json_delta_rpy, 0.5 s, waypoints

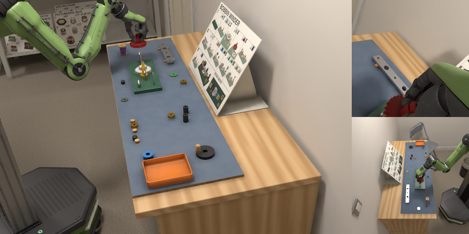R 539 -192 145, 1 -1 -100, 99 -14 1, 9, tips 15 35 124, 24 59 125, 6 59 125, -10 43 56. Base. Camera -294 -1529 780, 50 67 -55, 77 -63 -6

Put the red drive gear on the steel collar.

{"arm": {"position": {"x": -9.1, "y": -21.3, "z": -12.5}, "rotation": {"roll": -2.3, "pitch": 0.1, "yaw": -1.4}, "grip": 0.00, "thumb": {"thumb_x": 0.3, "thumb_y": 9.7, "thumb_z": -3.0}, "index": {"index_x": -1.0, "index_y": -4.9, "index_z": -1.6}, "middle": {"middle_x": -0.1, "middle_y": -5.0, "middle_z": -2.0}, "ring": {"ring_x": 0.0, "ring_y": 0.1, "ring_z": 0.0}}}
